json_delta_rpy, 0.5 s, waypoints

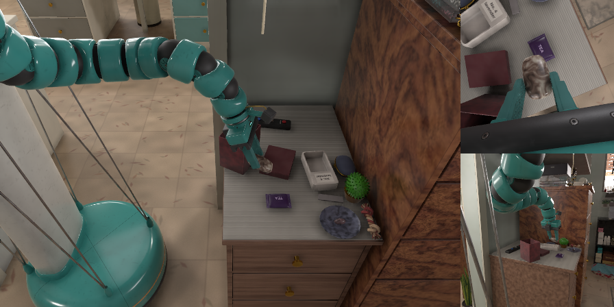R 629 -114 810, 38 -8 -92, -22 -97 0, 37. Camera 567 -733 1406, -1 73 -69, 100 0 -1

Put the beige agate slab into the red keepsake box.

{"arm": {"position": {"x": -32.8, "y": 104.4, "z": 40.0}, "rotation": {"roll": 3.9, "pitch": 16.6, "yaw": -2.2}, "grip": 0.31}}
